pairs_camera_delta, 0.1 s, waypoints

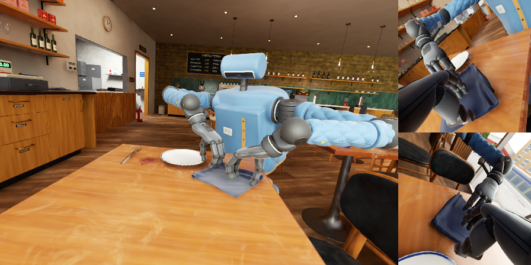R 40 100 669, -8 97 21, 74 20 -64, 41, tips 17 18 124, 26 75 125, 6 75 124, -15 76 121. L 143 146 599, -17 94 28, 76 31 -57, 40, tips 17 -19 124, 26 -75 125, 6 -75 125, -15 -75 121. Camera 279, 7 -97 -21

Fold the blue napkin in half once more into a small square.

R: position x=+0 y=-1 z=+0 grip=+1 thumb thumb_x=+0 thumb_y=+0 thumb_z=+0 index index_x=+0 index_y=+0 index_z=+0 middle middle_x=+0 middle_y=+0 middle_z=+0 ring ring_x=+0 ring_y=+0 ring_z=+0 | L: position x=-2 y=+2 z=+1 rotation rx=+0.0 ry=-0.6 rz=-0.1 grip=+1 thumb thumb_x=-1 thumb_y=+0 thumb_z=+0 index index_x=+0 index_y=+0 index_z=-1 middle middle_x=+0 middle_y=+0 middle_z=+0 ring ring_x=-1 ring_y=+0 ring_z=+0
